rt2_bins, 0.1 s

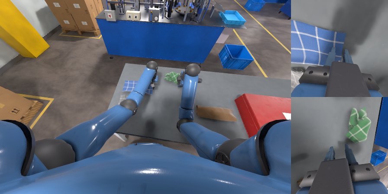R 590 -271 894, 36 -4 -93, 92 -12 36, 35. L 614 -52 815, 0 -3 -100, -13 -99 3, 27. Base. Head 0 58. Camera 98 -1 1482, 53 0 -85, 0 -100 0

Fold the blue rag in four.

0 128 128 128 128 128 128 159 128 129 128 130 128 128 180 128 128 128 128 128
